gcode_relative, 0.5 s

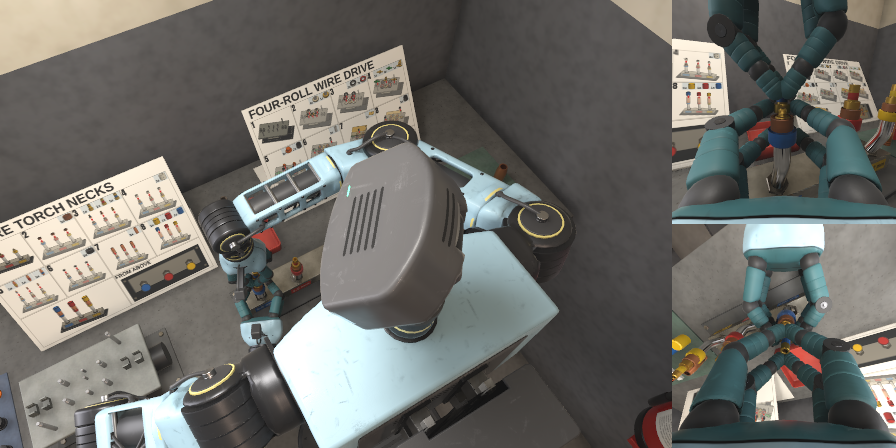R 366 120 164, 4 -9 -100, 41 91 -6, 0, tips 18 -4 130, 19 6 130, -19 4 131, -19 -5 131. L 368 118 119, 90 -38 22, -39 -92 0, 14, tips 19 13 132, 19 -17 131, -19 -16 131, -19 16 131. Base. Camera -88 165 1079, 45 -23 -86, -49 -87 -2

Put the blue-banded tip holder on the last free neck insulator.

T2 G91 G1 X0.0 Y0.0 Z0.0 A0.0 B0.0 C0.0 S14.0
T2 M100 (thumb) 0.0 3.3 -0.7
T2 M100 (index) 0.0 -3.3 -0.7
T2 M100 (middle) 0.0 6.8 0.0
T2 M100 (ring) 0.0 -6.8 0.0
